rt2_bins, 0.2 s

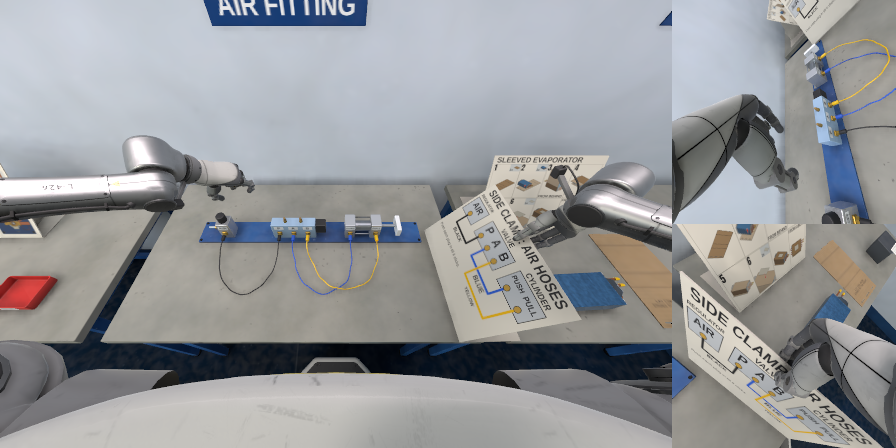R 471 -517 248, -1 50 -86, 18 -85 -50, 6, tips 17 42 132, 24 63 133, 6 66 134, -11 70 131. L 594 296 297, 31 15 -94, -44 90 0, 42, tips 12 -11 131, 16 -91 132, 7 -47 80, -11 -44 71. Base. Head 0 53. Camera 129 -1 777, 60 0 -80, 0 -100 0

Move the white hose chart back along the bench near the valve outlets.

0 128 128 128 128 128 128 207 128 128 128 127 126 128 128 125 128 128 126 128 128 128 128 128 128 128 152 128 128 128 128 128 128 128 128 128 128 128 128 128 128 128 128 128
